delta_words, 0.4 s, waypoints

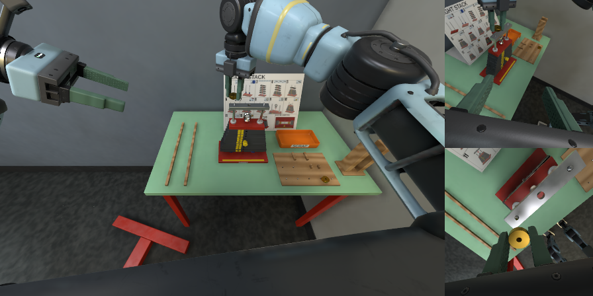R 39 261 475, 0 100 0, 85 0 -52, 29. L -212 156 285, 80 54 27, 31 1 -95, 74. Base. Head -7 49. Camera 588, 0 75 66, 100 0 0

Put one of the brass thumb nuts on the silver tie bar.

R right 8 down 19 away 13 tipaway 0 close 29 L right 0
